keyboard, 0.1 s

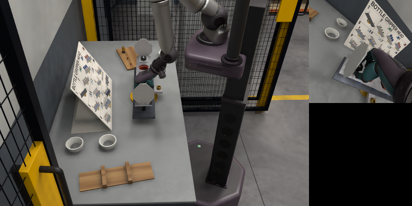R -49 883 1142, 0 100 0, -100 0 2, 19, tips 15 24 124, 15 70 126, 6 45 70, -10 42 62, -22 41 56. Base. Camera 1033, 0 63 77, 100 0 0

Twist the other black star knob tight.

> z3 thumb -6 1 0 index 6 -1 0
